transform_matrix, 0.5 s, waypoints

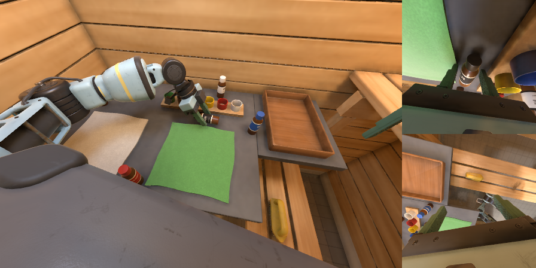R 400 -255 1022, 0 0 -100, -82 -57 0, 110. L 557 133 819, 4 -52 -86, 100 7 0, 49. Base. Head 20 54. Camera 207 25 1218, 55 20 -81, 34 -94 0
right matrix: 0.571 -0.821 0.004 0.400 -0.821 -0.571 0.001 -0.255 0.001 -0.004 -1.000 1.022; gripper: 0.110
left matrix: -0.054 0.998 0.038 0.557 0.854 0.065 -0.516 0.133 -0.517 0.005 -0.856 0.819; gripper: 0.049
base: 0.000 0.000 0.000
head: 0.349 0.951

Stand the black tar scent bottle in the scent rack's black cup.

left matrix: -0.054 0.998 0.036 0.557 0.854 0.065 -0.516 0.133 -0.517 0.003 -0.856 0.820; gripper: 0.000
